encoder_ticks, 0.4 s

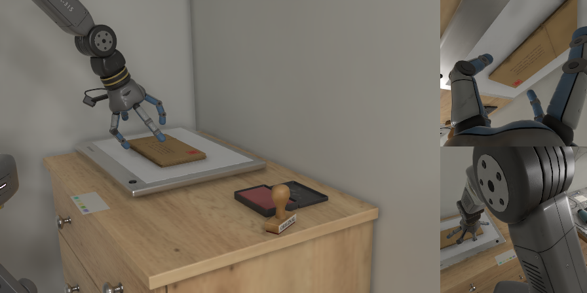R joints -55 30 108 -2 18 9, 292 386 93, 25 34 -91, 62 66 42, 83, tips 0 -51 123, 96 0 108, 0 45 124, -93 0 112. Torso joints 246. Camera 765 -675 385, -26 92 -28, 96 26 -3
1422,2387,3272,2025,2247,2156,83,0,-51,123,96,0,108,0,45,124,-93,0,112,246

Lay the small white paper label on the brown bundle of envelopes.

1489,2258,3590,1932,1895,2154,53,0,-38,123,96,0,108,0,26,124,-95,0,109,246
